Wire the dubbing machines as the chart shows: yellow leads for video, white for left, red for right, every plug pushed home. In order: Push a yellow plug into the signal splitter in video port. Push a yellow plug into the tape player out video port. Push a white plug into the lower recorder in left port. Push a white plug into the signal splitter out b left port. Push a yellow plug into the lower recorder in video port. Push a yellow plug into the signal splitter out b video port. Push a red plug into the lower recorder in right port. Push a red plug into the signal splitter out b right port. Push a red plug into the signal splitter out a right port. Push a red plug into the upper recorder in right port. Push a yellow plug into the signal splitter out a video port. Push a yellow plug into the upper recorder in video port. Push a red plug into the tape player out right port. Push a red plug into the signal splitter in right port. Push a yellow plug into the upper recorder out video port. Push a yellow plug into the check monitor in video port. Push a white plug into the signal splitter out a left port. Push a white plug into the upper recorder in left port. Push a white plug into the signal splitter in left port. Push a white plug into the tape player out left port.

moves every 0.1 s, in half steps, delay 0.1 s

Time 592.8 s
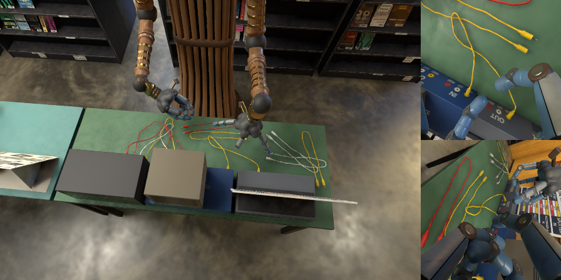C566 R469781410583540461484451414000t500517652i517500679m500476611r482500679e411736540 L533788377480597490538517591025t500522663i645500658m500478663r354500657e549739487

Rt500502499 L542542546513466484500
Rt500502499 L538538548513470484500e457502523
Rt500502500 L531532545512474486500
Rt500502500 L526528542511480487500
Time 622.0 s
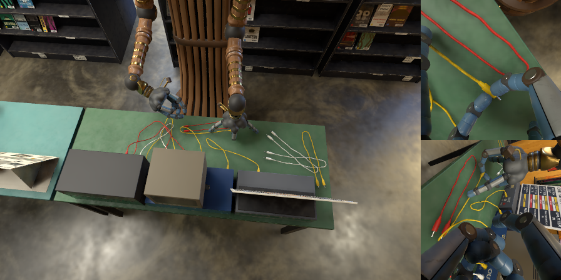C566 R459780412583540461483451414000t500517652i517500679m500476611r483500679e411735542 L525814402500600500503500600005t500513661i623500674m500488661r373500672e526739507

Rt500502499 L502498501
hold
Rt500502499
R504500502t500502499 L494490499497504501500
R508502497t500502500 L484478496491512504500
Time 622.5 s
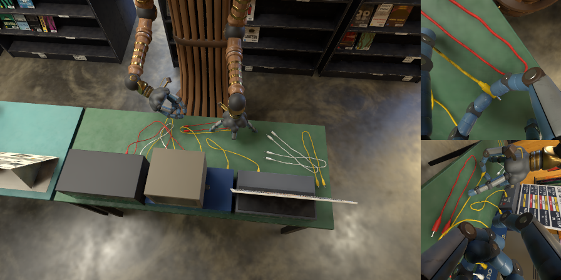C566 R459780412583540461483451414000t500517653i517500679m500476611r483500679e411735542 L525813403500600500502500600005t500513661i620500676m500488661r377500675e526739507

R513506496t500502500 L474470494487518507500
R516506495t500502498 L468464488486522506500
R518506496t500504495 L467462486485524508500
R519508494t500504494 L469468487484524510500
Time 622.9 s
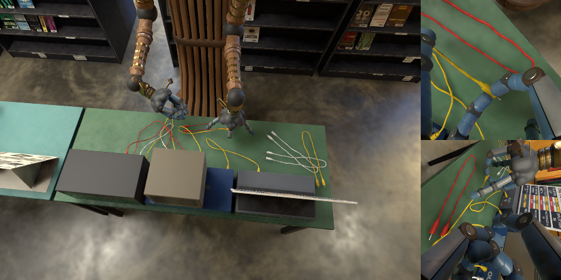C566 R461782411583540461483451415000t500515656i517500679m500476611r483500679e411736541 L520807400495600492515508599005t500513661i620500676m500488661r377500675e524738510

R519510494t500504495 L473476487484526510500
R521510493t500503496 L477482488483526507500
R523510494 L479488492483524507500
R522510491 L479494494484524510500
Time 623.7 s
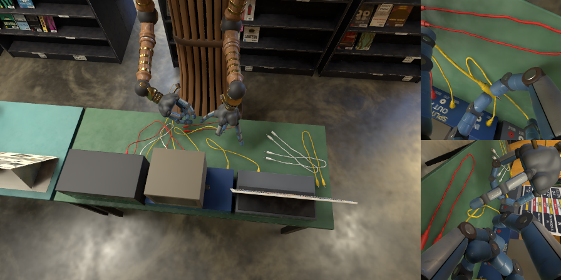C566 R470787407583540461483451414000t500517652i517500679m500476611r483500679e413737536 L508800394476594474547535581005t500513661i620500676m500488661r377500675e522737517

R524510492t500502499 L483494494484524510500
R524510492t500502500 L483494494484524510500
R524508492t500502500 L485496495485524508500
R523508489 L487498494485524508500
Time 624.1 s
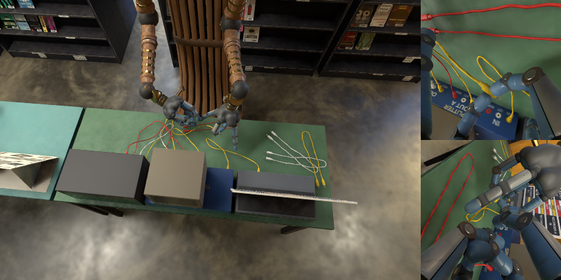C566 R476789404583540461483451414000t500516655i517500679m500476611r483500679e413738534 L504799392464588468559548565005t500513661i620500676m500488661r377500675e521737518

R522508491t500504495 L487498494484524510500
R519508494 L487498496482524509500
R516508495t500504494 L488496496482526509500
R514506494 L490496497484526510500
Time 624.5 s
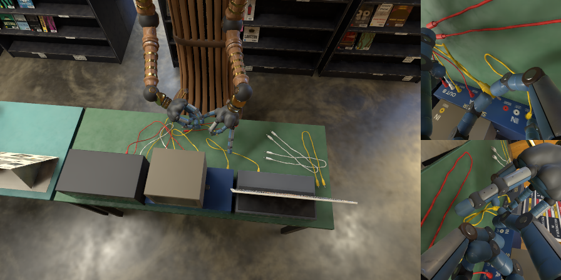C566 R480791402583540461483451414000t500516654i517500679m500476611r483500679e414738531 L500798390453581466566558547005t500513661i620500676m500488661r377500675e523737518

R513506496 L491498496484524510500
R512506495 L493500496485524508500
R511504496 L496498498485524508500
R511504496t500502499 L498498499487522509500
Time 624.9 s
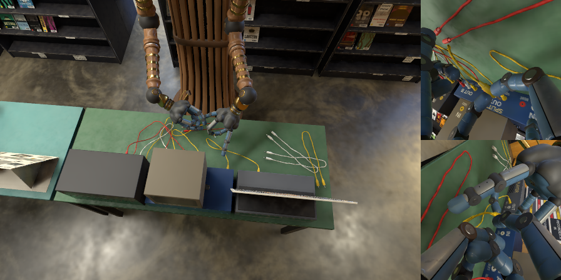C566 R483793401583540461483451414000t500517652i517500679m500476611r483500679e415739529 L497798389441574466570567526005t500513661i620500676m500488661r377500675e526738516

R511504496 L497500501489518508500
R510502498t500502499 L497498501491514504500
R506502501t500502499 L499498502494508504500
Rt500502500
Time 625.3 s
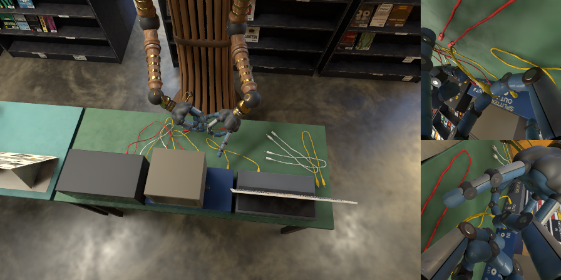C566 R486794399583540461483451414000t500517653i517500679m500476611r483500679e415739527 L497798388433568469569572509005t500513661i620500676m500488661r377500675e528739513

Rt500502500
Rt500503498
Rt500504495
R504500500501504498500
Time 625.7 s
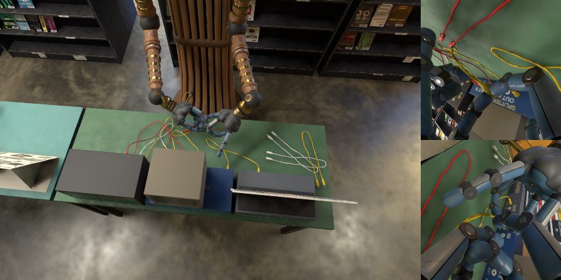C566 R486794399583540461483451415000t500515656i517500679m500476611r483500679e415739527 L497797389432566469568573508005t500513661i620500676m500488661r377500675e528739513

R512500499503512499500t500504494
R519502498505518498500t500503496
R526504497508520497500
R528506494505518498500
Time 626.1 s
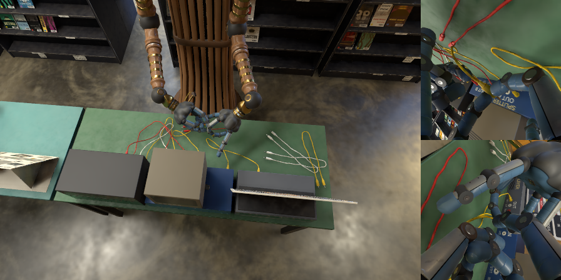C566 R488795399580540455476453415000t500517652i517500679m500476611r483500679e415738529 L497797388432567469568573508005t500513661i620500676m500488661r377500675e528739513

R526508493503512499500
R521508493t500502498
R518506491500504500500t500502499
R512504495
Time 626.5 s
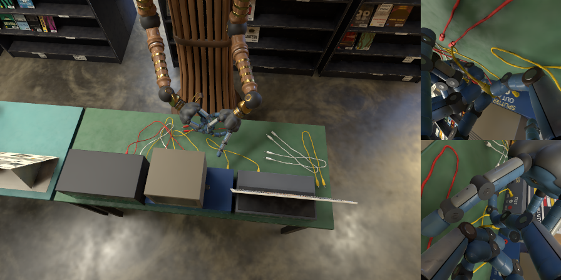C566 R494797396576541449468457416000t500517652i517500679m500476611r483500679e416739529 L497797389432567469568573508005t500513661i620500676m500488661r377500675e529739513

Rt500502500
hold
Rt500502500
Rt500502498
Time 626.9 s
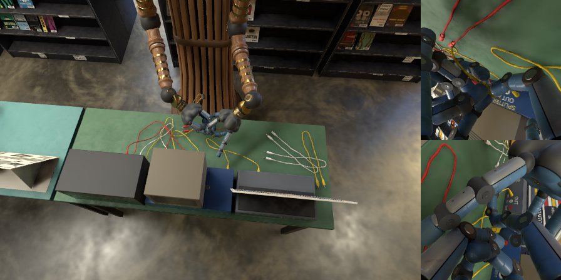C566 R495797396575541449467457416000t500516655i517500679m500476611r483500679e416739528 L497797389432567469568573508005t500513661i620500676m500488661r377500675e528739513

Rt500504495i493500499r509500498
hold
Rt500504495i492500498r510500497
Ri491500497r507500497
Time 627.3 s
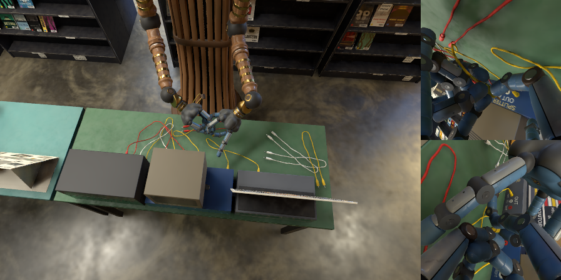C566 R495798396575541449467457416000t500516654i513500678m500476611r489500678e416739528 L497797389432567469568573508005t500513661i620500676m500488661r377500675e528739513

Ri490500496r512500494
Ri489500496r513500493
Ri488501494r515500491
Rt500502498i485501491r516500490
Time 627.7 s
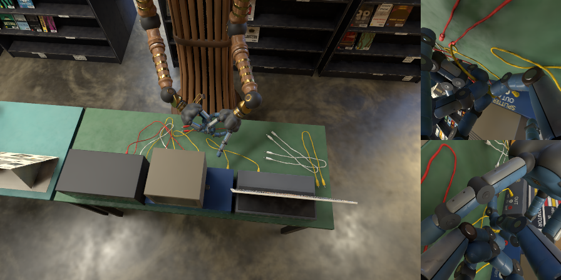C566 R495797396575541449467457416000t500517652i511500679m500476611r490500678e416739528 L497797388432567469568573508005t500513661i620500676m500488661r377500675e529739513

Rt500502499i484501490
hold
hold
Lt500496498m500506496r496500497
L500498500t500499499m500502499r499500499
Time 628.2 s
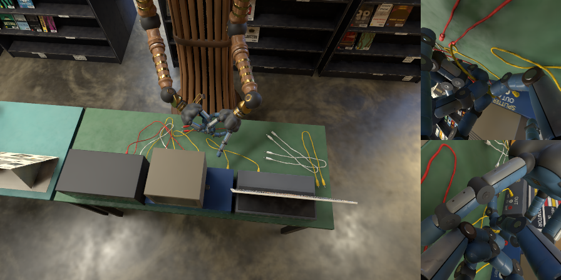C566 R495797396575541449467456416000t500517654i511500679m500476611r490500678e416739528 L497797388432567469568573508005t500513661i620500676m500488661r377500675e529739513

Lt500501500m500499500r499500500
Lt500502500m500498500
Lt500502500m500498500
Lt500503500m500497500
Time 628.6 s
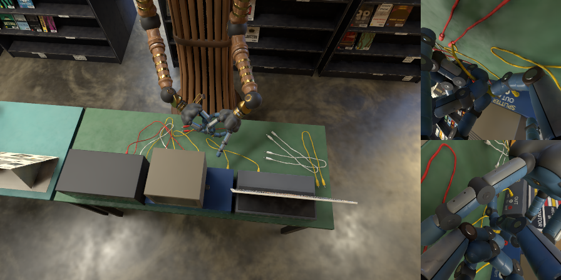C566 R495797395575541449467456416000t500516654i510500679m500476611r490500678e416739528 L497797388432567469568573508007t500514662i620500676m500487661r379500676e529739513

Lt500507500i511500494m500492500r490500493
Lt500507501i514500491m500492501r488500492
Li512500492r488500492
Li514500489r487500490
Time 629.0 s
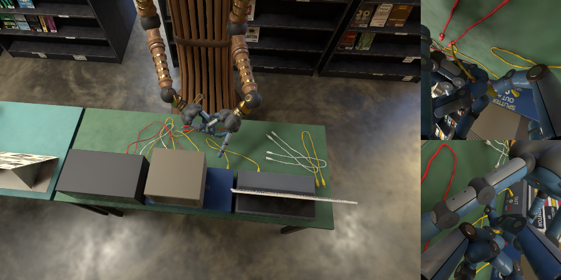C566 R495797396575541449467457416000t500517654i510500679m500476611r490500678e416739528 L497797388432567469568573508020t500521662i630500670m500480661r370500670e529739513

Li515500488r490500492
L502500501i512500491m500499501r495500496
L504498497i508500493r492500493
L508494497i504500496r495500496
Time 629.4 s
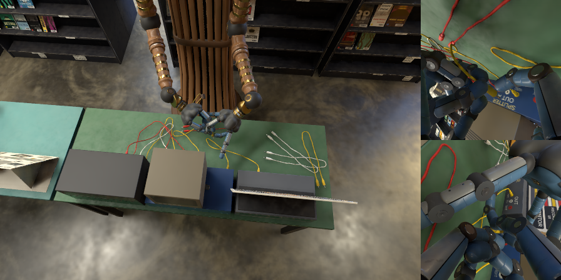C566 R495797396575541449467457416000t500517654i510500679m500476611r490500678e416739528 L497798388432567469568573508025t500522663i642500661m500478662r359500662e529739512

L513490500r497500497
L522482504
L530476506r499500499
L534472508
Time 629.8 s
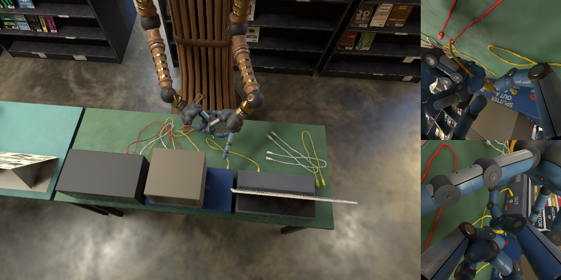C566 R495798396575541449467457416000t500516654i510500679m500476611r490500678e416739528 L500795388432567469568573508025t500522663i645500658m500478663r355500658e529739512

L530474508500502500500
L517484506
hold
hold
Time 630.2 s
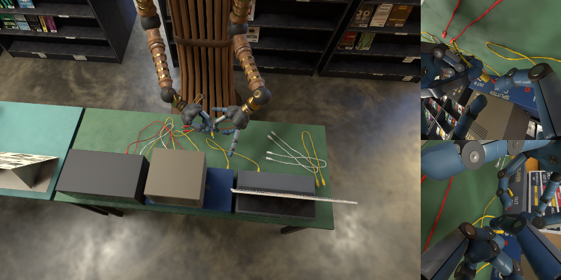C566 R495797396575541449467457416000t500516654i510500679m500476611r490500678e416739528 L506791389432567469568573507025t500522663i646500657m500478663r354500657e529739512

hold
R487490498500502509500
R471482495500504518500 L498496504
R459478493502508523500 L488488505504504497500
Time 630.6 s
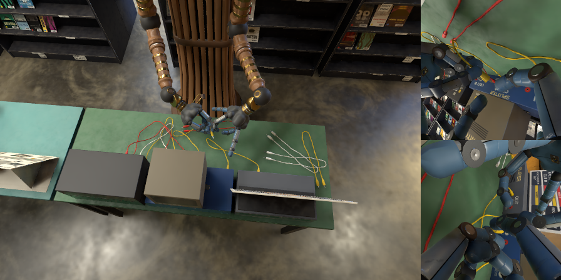C566 R494797395574543448467456417000t500517654i510500679m500476611r490500678e416739529 L506791389432567470568573507025t500522663i646500657m500478663r354500657e529739512

R453476492502510528500 L477482506506510496500
R446476491503510530500 L469476509509514496500
R443478489503510530500 L462470508512516495500
R441478488503510530500 L457466510512516495500
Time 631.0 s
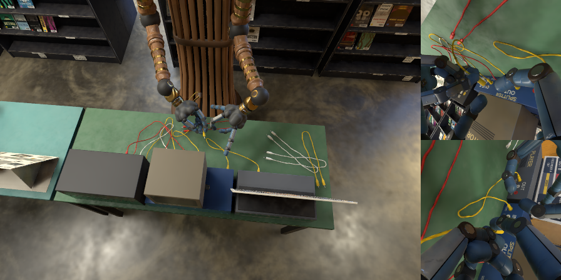C566 R483793393560557445472450418000t500517654i510500679m500476611r490500678e416738532 L501787391432569477570571506025t500522663i646500657m500478663r354500657e531739510

R441478488503510530500 L453466513512518495500
R441478488503510530500 L453468513512518495500
R438478489503508530500 L453470513512518495500
R432480488502508528500 L449472513512520495500
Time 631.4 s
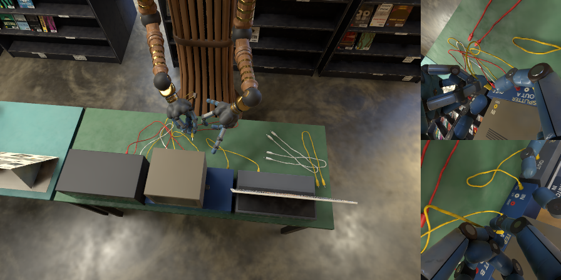C566 R469788390542570442477446419000t500516654i510500679m500476611r490500678e417738533 L492780393433574492574567504025t500522663i646500657m500478663r354500658e535740503

R424480487502510528500 L448474510513520496500
R419478488502508528500 L442476509513518496500
R414478488503508526500 L438476507512518495500
R412480487504508524500 L436476504512518495500
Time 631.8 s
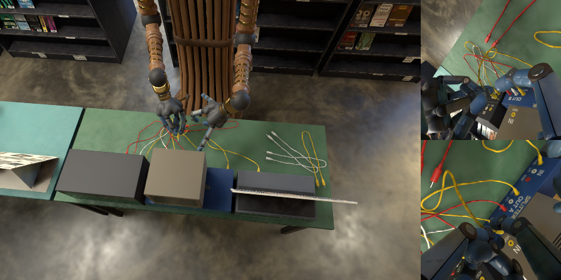C566 R452784387523577441484443419000t500516654i510500679m500476611r490500678e417738531 L480775396437577509577564499025t500522663i646500657m500477663r354500658e539739491

R411480485502508523500 L436478499512518495500
R413486481501508525500 L436480495511518496500e518480411
R415492478501508525500 L436482490511516496500
R418502472502506519500 L438484489511514496500
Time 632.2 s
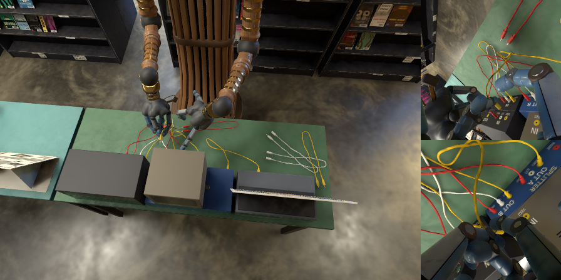C566 R432780383505580441490441420000t500517654i510500679m500476611r490500678e418739528 L465771396443578524580560494025t500522663i646500657m500477663r354500658e542736474

R420512467501504512500 L441486493511514496500
R434520462501502507500 L448488492508512497500
R451524460 L455492491505510498500
R475520461 L464494496504508500500
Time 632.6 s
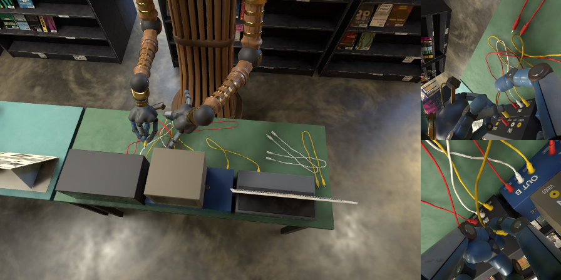C566 R414783375495581442493442419000t500516654i510500679m500476611r490500678e418739520 L452768394449578537581558490025t500522663i646500657m500477663r354500658e542730457

R491510464 L474494498504506500500
R501502480 L488496501
R502498496
hold
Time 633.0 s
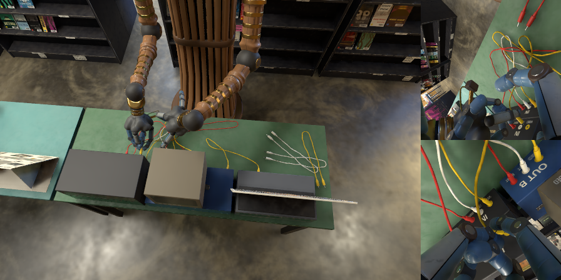C566 R411786367495581442493442419000t500516654i510500679m500476611r490500678e419740513 L446767393452577542581557488025t500522663i646500657m500477663r354500658e539727449

R501498503 L501498503
hold
hold
R504500497
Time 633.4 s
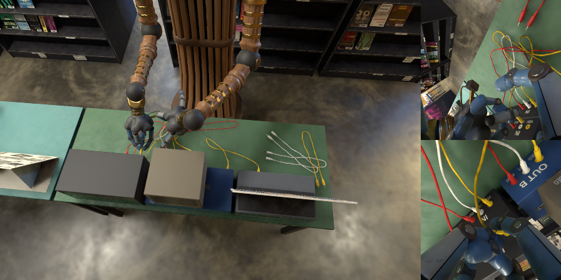C566 R411786368495581442493442419000t500517654i510500679m500476611r490500678e419740513 L446767393452577541581557488025t500522663i646500657m500477663r354500658e539727449

R504500496
R503498495
R501496494
hold
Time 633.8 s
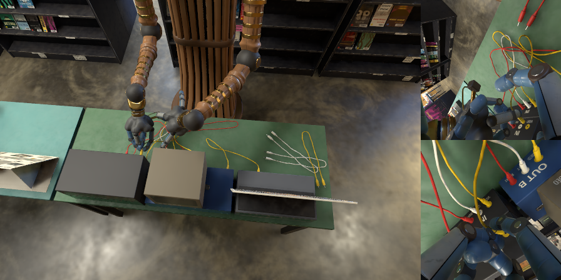C566 R411787366495581442493442419000t500517654i510500679m500476611r490500678e419740512 L446767393451577541581557488025t500522663i646500657m500477663r354500658e539727449

R501498498
R500498496
R501498494
hold
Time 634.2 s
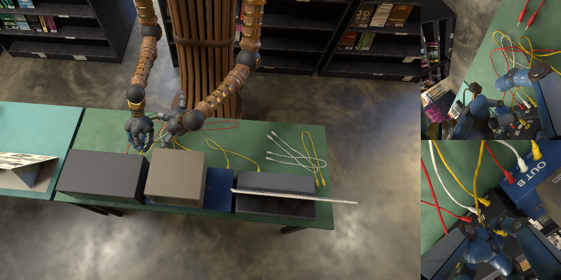C566 R411787365495581442493442419000t500516654i510500679m500476611r490500678e419740510 L446767393451577541581557488025t500522663i646500657m500477663r354500658e539727450

hold
R501496498
R499496493
R498498490
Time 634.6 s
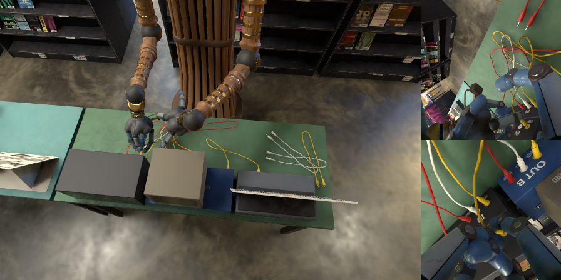C566 R411786364495581442493442419000t500516654i510499679m500476611r490499678e419740509 L446767393451577541581557488025t500522663i646500657m500477663r354500658e539727449

R498496490
R500496491
R501496489
R501496489
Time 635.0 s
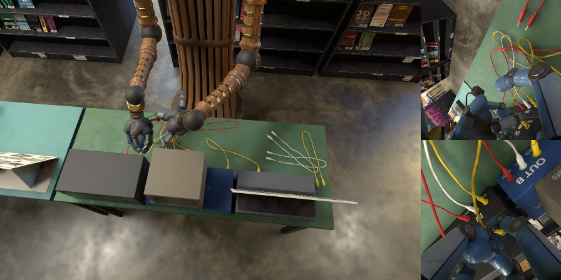C566 R411786363495581442493442419000t500517654i510497679m500476611r491497678e420739508 L446767393451577541581557488025t500522663i646500657m500477663r354500658e539727449

R500496487
R500496487
R500494487
R498494486t500503496i491508495r507509496
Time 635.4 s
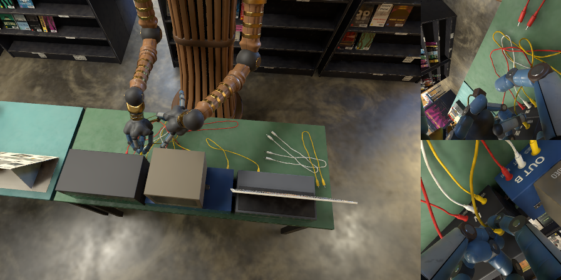C566 R411786362495581442493442419000t500516654i510495679m500476611r491495678e420739506 L446767393451577541581557488025t500522663i646500657m500477663r354500658e539727449

R500496487t500504495i488511492r510512494
Ri485511491r513511492
R501494489i484511490r515511490
Ri484511490r516511490
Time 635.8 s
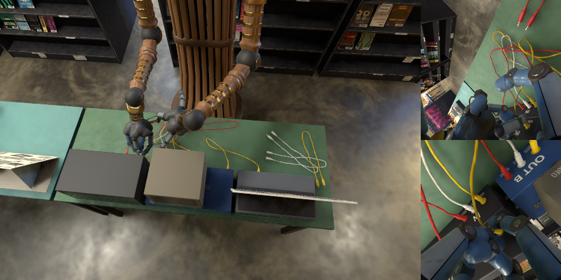C566 R411786361495582443493442418000t500517652i510497678m500476611r491497678e420739505 L446767393451577541581557488025t500522663i646500657m500477663r354500658e539727449

Rt500502498
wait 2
R501494494
R502496501
R502496505
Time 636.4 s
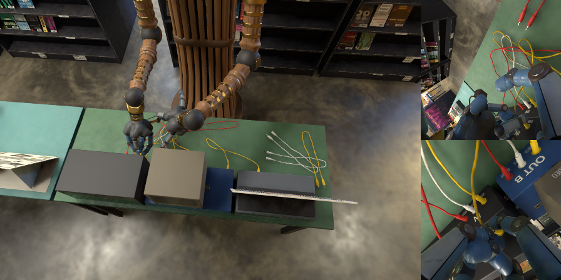C566 R411787361495582443493443418000t500517652i510499678m500475611r491499677e420739505 L446767393451577541581557488025t500522663i646500657m500477663r354500658e539727449

R504496511
R503498513
R504498511
hold
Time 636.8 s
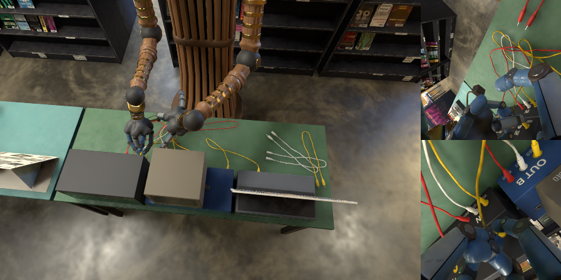C566 R411787363495581442493442419000t500516652i510506678m500476611r491506678e419740508 L446767393451577541581557488025t500522663i646500657m500477663r354500658e539727449

hold
Rt500503497i492488496r507488496
Ri487488493r511488494
Ri486489492r514489492
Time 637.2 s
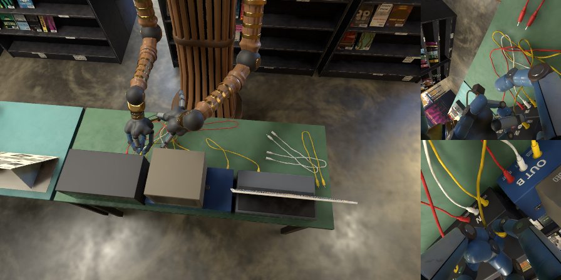C566 R411787363495581442493442419000t500517652i510502678m500476611r491502678e419740509 L446767393451577541581557488025t500522663i646500657m500477663r354500658e539727450

Ri485492490r514492491
Rt500503498i493499495r507500496
Rt500502499i497504498r502505499
Ri498506499r501507500
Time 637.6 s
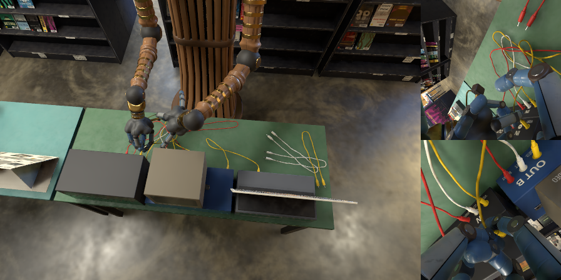C566 R411787364495581442493442419000t500517652i506494676m500476611r495494676e419740509 L446767393451577541581557488025t500522663i646500657m500477663r354500658e539727450

Rt500502499i498505499r501505500
Rt500502500i498503499r501503499
Rt500502500i508502501r493502501
Rt500502500
Rt500503498i509502502r491501502
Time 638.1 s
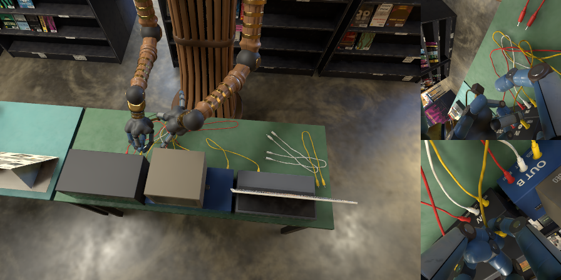C566 R411787364495581442493442419000t500516655i508498677m500476611r492499676e419740509 L446767393451577541581557488025t500522663i646500657m500477663r354500658e539727450

Rt500504495r494500502
hold
Rt500504494r498500501
Rt500503496
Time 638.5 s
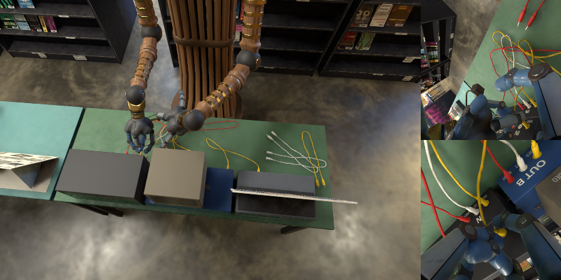C566 R411787364495581442493442419000t500517653i517500678m500476611r484500679e419740509 L446767393451577541581557488025t500522663i646500657m500477663r354500658e539727450

hold
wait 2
R502478519499498497500t500502499
R504456540499496493500 L501498503500502500500
R508448564499492484500t500502499 L502498510494508499500
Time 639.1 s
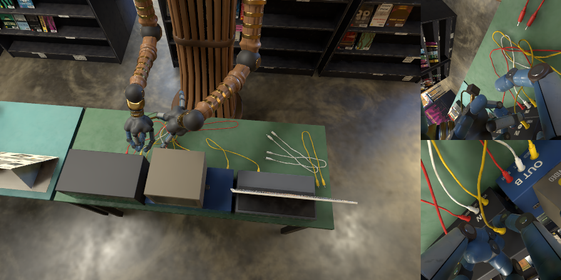C566 R411784366497581442493441419000t500517653i517500679m500476611r483500679e419740510 L446767393452577541581557488025t500522663i646500657m500477663r354500658e539727450

R512450580500488478500t500502499 L503500517488516496500
R514458588499486475500t500502500 L504502522487522496500
R515466586500486473500t500502500e489494566 L506504523483526494500
R516478580499484470500t500503498 L504508522481528493500
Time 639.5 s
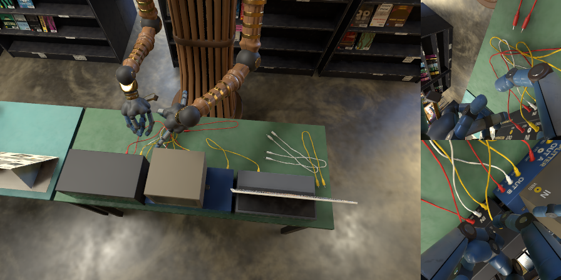C566 R414774384514580441490442419000t500516655i517500679m500476611r483500679e418739524 L447768396459582541580554472025t500522663i646500657m500477663r354500658e539727450

R517490573499484470500t500504495 L504510520483528494500
R514498565499484470500 L502514519482528496500
R515500559499482470500t500504494 L503516517480528495500
R514500556498484468500 L504516515481526493500
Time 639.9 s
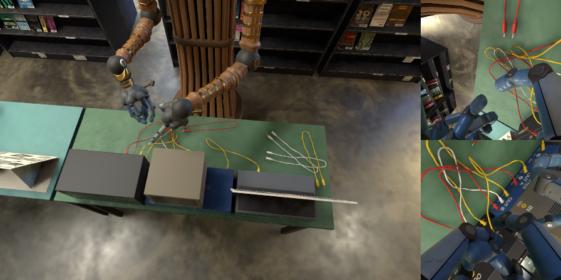C566 R418771399538574444488444418000t500517654i517500679m500476611r483500679e416737537 L448771400471589536573545448025t500522663i646500657m500477663r354500658e539727450

R514500556498484468500 L504518513483526494500
R513500554500482469500 L503520513483528494500
R513502551500484469500t500502498 L502522510481528493500
R513502547499484470500t500502499 L502524505480528495500
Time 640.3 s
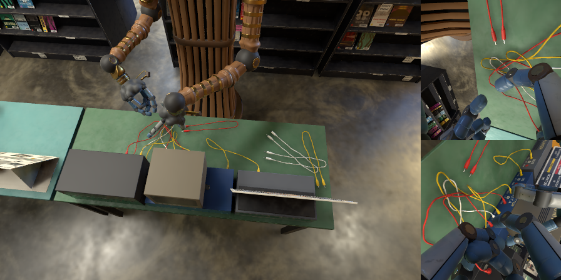C566 R422771411560562449485447417000t500517652i517500679m500476611r483500679e417735543 L449776402482594528562533429025t500522663i646500657m500477663r354500658e538727450

R513504542499484470500 L503526504482528496500
R511502537498484472500t500502499 L503534504482526496500
R510500530499486475500t500502499 L504542502480526495500
R507500521499488479500t500502500 L504548502480526495500
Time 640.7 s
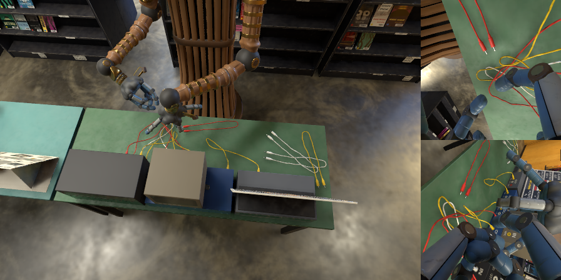C566 R425771420576548456483450415000t500517653i517500679m500476611r483500679e417735544 L449783403491598518546520413025t500522663i646500657m500477663r354500658e539728451

R504502515499492484500t500502500 L504552500480526495500
R504502511 L504552500483524494500e507502504
R503500504501498498500t500504495 L506548501485522495500
R504498502 L505538498486518497500
